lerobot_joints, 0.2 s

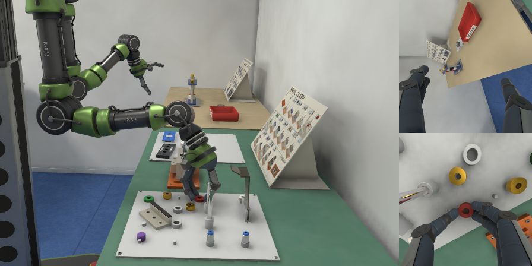R joints 21 -5 104 -17 -63 -154, 459 -399 823, 0 -1 -100, -71 71 -1, 22, tips 0 -21 146, 12 19 147, -12 18 147. L joints 35 -4 130 0 -106 0, 468 491 1026, 71 50 -50, -41 -28 -87, 126, tips 0 75 145, 12 -74 147, -12 -74 147. Torso joints 662. Base. Camera 188 -1301 1282, 27 92 -28, 96 -27 4
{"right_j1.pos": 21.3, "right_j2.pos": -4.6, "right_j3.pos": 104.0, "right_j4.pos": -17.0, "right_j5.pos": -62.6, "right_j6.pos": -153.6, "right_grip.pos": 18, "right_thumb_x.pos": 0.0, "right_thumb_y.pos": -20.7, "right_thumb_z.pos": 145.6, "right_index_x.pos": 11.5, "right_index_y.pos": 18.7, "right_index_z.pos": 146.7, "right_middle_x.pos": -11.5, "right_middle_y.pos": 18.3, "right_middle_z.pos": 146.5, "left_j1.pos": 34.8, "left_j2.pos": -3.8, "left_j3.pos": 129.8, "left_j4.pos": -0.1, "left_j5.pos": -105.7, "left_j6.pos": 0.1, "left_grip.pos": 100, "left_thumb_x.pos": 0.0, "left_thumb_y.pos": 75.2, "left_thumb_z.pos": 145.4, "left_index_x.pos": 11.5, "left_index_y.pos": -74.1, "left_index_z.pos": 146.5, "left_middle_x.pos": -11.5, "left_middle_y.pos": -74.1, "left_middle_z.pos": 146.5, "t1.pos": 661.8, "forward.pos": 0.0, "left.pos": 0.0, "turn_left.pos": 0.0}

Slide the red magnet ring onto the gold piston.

{"right_j1.pos": 21.4, "right_j2.pos": -4.5, "right_j3.pos": 103.6, "right_j4.pos": -17.0, "right_j5.pos": -62.4, "right_j6.pos": -153.6, "right_grip.pos": 6, "right_thumb_x.pos": 0.0, "right_thumb_y.pos": -14.0, "right_thumb_z.pos": 143.0, "right_index_x.pos": 11.5, "right_index_y.pos": 14.3, "right_index_z.pos": 145.1, "right_middle_x.pos": -11.5, "right_middle_y.pos": 14.9, "right_middle_z.pos": 145.1, "left_j1.pos": 34.7, "left_j2.pos": -3.7, "left_j3.pos": 129.8, "left_j4.pos": -0.1, "left_j5.pos": -105.8, "left_j6.pos": 0.1, "left_grip.pos": 100, "left_thumb_x.pos": 0.0, "left_thumb_y.pos": 75.2, "left_thumb_z.pos": 145.4, "left_index_x.pos": 11.5, "left_index_y.pos": -74.1, "left_index_z.pos": 146.5, "left_middle_x.pos": -11.5, "left_middle_y.pos": -74.1, "left_middle_z.pos": 146.5, "t1.pos": 661.6, "forward.pos": 0.0, "left.pos": 0.0, "turn_left.pos": 0.0}
